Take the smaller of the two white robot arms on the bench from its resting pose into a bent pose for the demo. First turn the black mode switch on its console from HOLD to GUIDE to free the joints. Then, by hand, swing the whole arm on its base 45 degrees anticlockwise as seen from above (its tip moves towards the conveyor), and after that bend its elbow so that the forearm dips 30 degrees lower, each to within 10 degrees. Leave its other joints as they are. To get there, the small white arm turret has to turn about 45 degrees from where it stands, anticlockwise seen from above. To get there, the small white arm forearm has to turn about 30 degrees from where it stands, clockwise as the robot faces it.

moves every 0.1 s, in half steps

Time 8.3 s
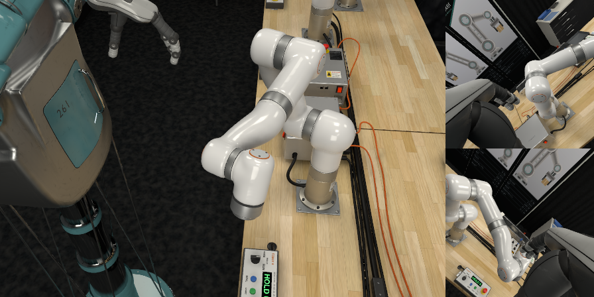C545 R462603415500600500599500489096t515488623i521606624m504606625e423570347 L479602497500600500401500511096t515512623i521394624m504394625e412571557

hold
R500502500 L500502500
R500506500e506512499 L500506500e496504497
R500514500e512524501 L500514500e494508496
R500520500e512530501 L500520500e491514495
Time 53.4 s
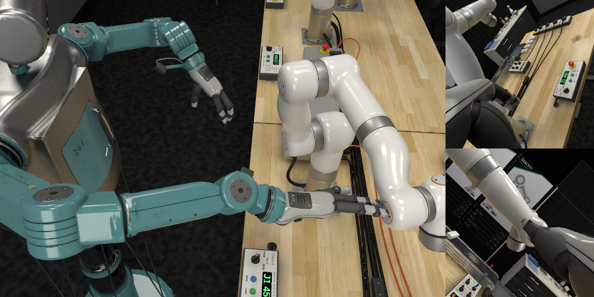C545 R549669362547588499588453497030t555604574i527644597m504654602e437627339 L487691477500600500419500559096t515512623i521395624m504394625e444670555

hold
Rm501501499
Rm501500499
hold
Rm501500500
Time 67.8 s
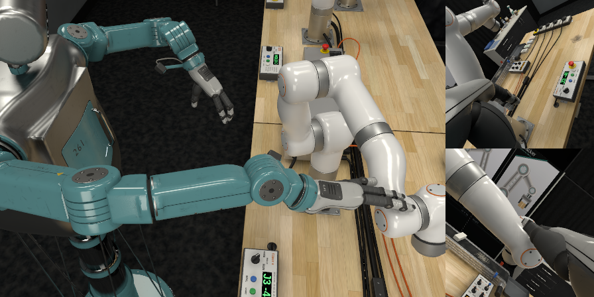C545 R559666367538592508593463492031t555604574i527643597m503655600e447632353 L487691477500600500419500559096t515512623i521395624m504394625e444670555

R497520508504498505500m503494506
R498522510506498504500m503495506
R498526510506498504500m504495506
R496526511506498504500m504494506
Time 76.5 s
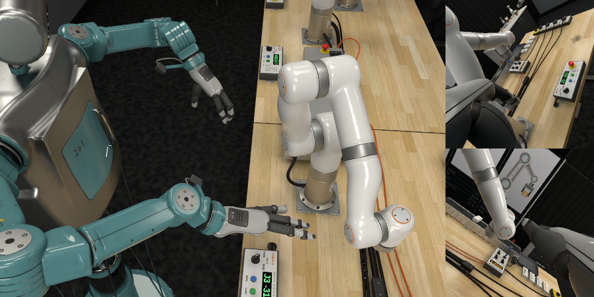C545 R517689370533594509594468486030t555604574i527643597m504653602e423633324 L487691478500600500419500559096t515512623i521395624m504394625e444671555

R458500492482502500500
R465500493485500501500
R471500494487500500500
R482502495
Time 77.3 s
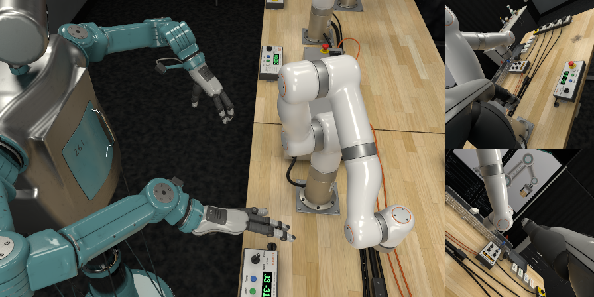C545 R508689367534594497593466490030t555604574i527643597m504653602e419633321 L487691478500600500419500559096t515512623i521395624m504394625e444671555

hold
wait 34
Rt506497502i499497503m500499501
Rt521476515i498488512m500491508
Rt519446533i496479518m500478516
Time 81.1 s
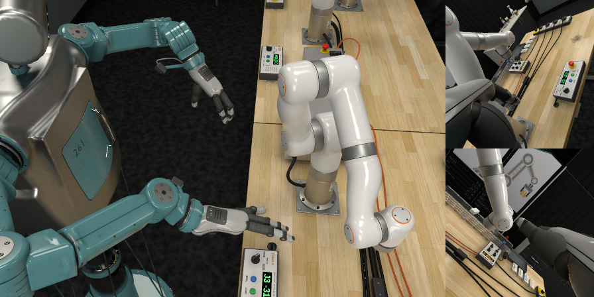C545 R508689367534594497593466490035t568593581i526637604m504648607e419633321 L487691478500600500419500559096t515512623i521395624m504394625e444671555

Rt493419546i496472521m500464520
Rt448408537i496473516m500465515
Rt442432520
Rt461463504m500487502
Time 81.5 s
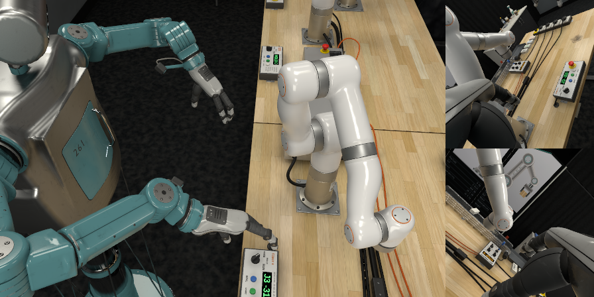C545 R508689367534594497593466490094t527498626i521604625m504611625e419633321 L487691478500600500419500559096t515512623i521395624m504394625e444671555

Rt486483496
Rt492493498
hold
hold
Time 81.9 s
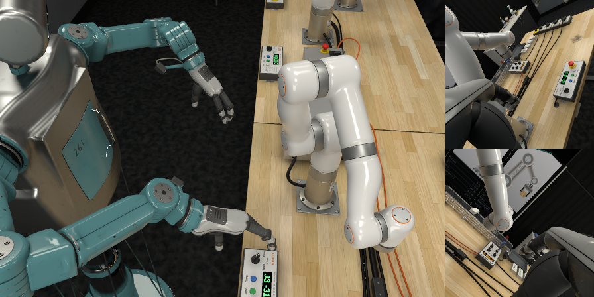C545 R508689367534594497593466490096t516488623i521602625m504607625e419633321 L487691478500600500419500559096t515512623i521395624m504394625e444671555

hold
hold
hold
hold
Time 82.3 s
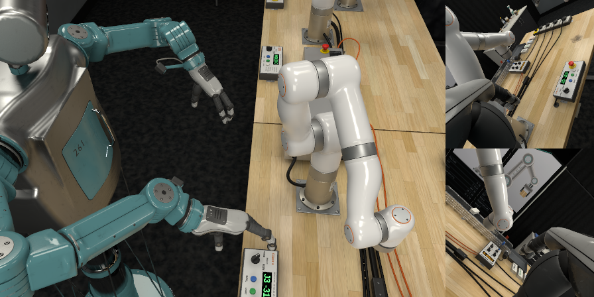C545 R508689367534594497593466490096t515488623i521602625m504607625e419633321 L487691478500600500419500559096t515512623i521395624m504394625e444671555

hold
hold
hold
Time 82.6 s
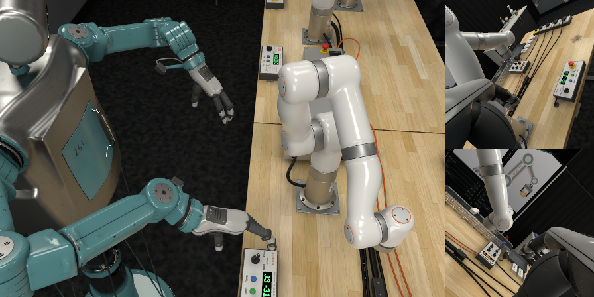C545 R508689367534594497593466490096t515488623i521602625m504607625e419633321 L487691478500600500419500559096t515512623i521395624m504394625e444671555

hold
hold
hold
hold
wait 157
done
